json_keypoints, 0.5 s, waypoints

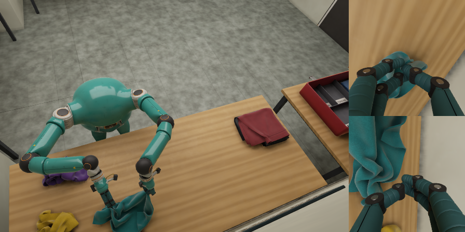R 669 -81 973, 72 15 -68, 68 5 73, 0, tips 0 0 143, 12 -1 145, -12 1 146. L 670 109 963, 21 2 -98, 92 34 21, 0, tips 0 1 143, 12 -12 145, -12 5 143. Base. Camera 965 29 2130, -49 26 -83, 36 93 8
{"right": {"points": [582.4, -99.2, 1054.4, 662.3, -81.6, 966.0, 675.8, -80.5, 980.7], "thumb": [0.0, 0.4, 143.1], "index": [11.5, -0.7, 145.0], "middle": [-11.5, 1.3, 145.5]}, "left": {"points": [644.7, 106.7, 1080.1, 679.3, 112.7, 964.9, 660.9, 105.9, 960.8], "thumb": [0.0, 0.5, 143.0], "index": [11.5, -11.9, 145.3], "middle": [-11.5, 5.3, 143.1]}, "base": [0.0, 0.0, 0.000]}

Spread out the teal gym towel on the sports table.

{"right": {"points": [582.4, -109.9, 1060.3, 655.9, -86.5, 967.5, 673.9, -82.7, 986.4], "thumb": [0.0, -21.1, 144.9], "index": [11.5, 19.3, 146.5], "middle": [-11.5, 19.6, 146.3]}, "left": {"points": [637.2, 111.8, 1091.9, 673.9, 113.8, 977.2, 655.1, 107.0, 972.9], "thumb": [0.0, -21.6, 127.6], "index": [11.5, 8.0, 136.4], "middle": [-11.5, 18.9, 134.3]}, "base": [0.0, -0.1, 0.000]}
